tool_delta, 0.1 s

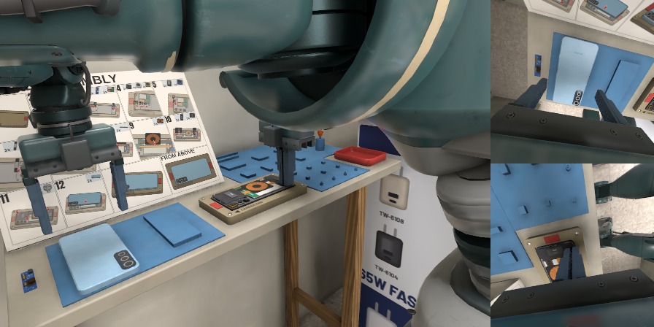R 71 236 608, 0 100 0, 61 0 -79, 3. L -244 197 414, 0 100 0, 80 0 61, 92. Base. Camera 271, -2 31 95, 100 6 0

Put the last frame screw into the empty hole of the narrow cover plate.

R500501503500500500497
